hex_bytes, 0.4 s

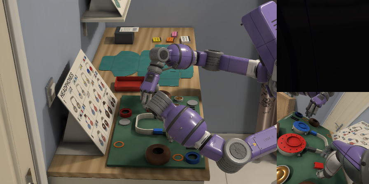R 29 941 1584, -3 100 -3, -46 -4 -89, 47, tips 15 16 124, 23 78 125, 7 78 125, -10 40 66. L 105 908 1294, 0 100 1, -39 1 -92, 30, tips 15 -24 124, 24 -70 125, 6 -70 125, -10 -41 66. Base. Camera 988, -1 48 87, 100 3 0

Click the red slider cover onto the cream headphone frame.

7FD7FB8057F282164980780080080080080080080080080080080080089E8877FF8077F7863AE1800800800800800800800800800800800800800800800
